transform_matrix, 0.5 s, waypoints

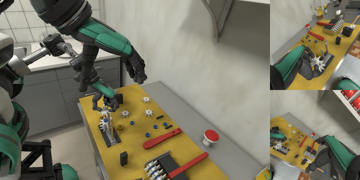R 394 -303 434, 0 0 -100, 100 0 0, 96, tips 15 -12 123, 21 106 124, 4 106 125, -13 107 122, -28 104 102. L 429 -124 161, -21 -19 -96, -89 45 10, 15, tips 18 -26 107, 17 -66 108, 6 -45 65, -10 -42 57, -21 -41 52. Base. Camera 299 -564 613, 42 69 -59, 87 -49 6
right matrix: 0.002 1.000 -0.001 0.394 1.000 -0.002 0.001 -0.303 0.001 -0.001 -1.000 0.434; gripper: 0.096; thumb: 0.015 -0.012 0.123; index: 0.021 0.106 0.124; middle: 0.004 0.106 0.125; ring: -0.013 0.107 0.122; little: -0.028 0.104 0.102
left matrix: -0.409 -0.888 -0.208 0.429 -0.874 0.447 -0.192 -0.124 0.264 0.103 -0.959 0.161; gripper: 0.015; thumb: 0.018 -0.026 0.107; index: 0.017 -0.066 0.108; middle: 0.006 -0.045 0.065; ring: -0.010 -0.042 0.057; little: -0.021 -0.041 0.052
base: 0.000 0.000 0.000

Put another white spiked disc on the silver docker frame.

right matrix: 0.002 1.000 -0.001 0.394 1.000 -0.002 0.000 -0.302 0.000 -0.001 -1.000 0.434
left matrix: -0.381 -0.902 -0.201 0.428 -0.886 0.419 -0.200 -0.124 0.265 0.102 -0.959 0.117; gripper: 0.000; thumb: 0.018 -0.028 0.105; index: 0.018 -0.062 0.106
